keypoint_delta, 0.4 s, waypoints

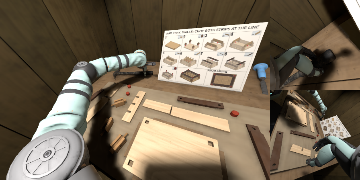R 438 210 -109, 0 100 0, -39 0 92, 38, tips 13 14 105, 17 65 105, 3 65 105. L 16 377 621, 5 99 8, -2 9 -100, 35, tips 13 -15 104, 17 -63 105, 4 -64 105. Base. Head 40 30. Camera 393, -10 65 75, 99 16 0

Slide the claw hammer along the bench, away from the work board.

R500500500t499500500i500500500m500499500 L494473489501500528500492518t500500500i500500500m499501500
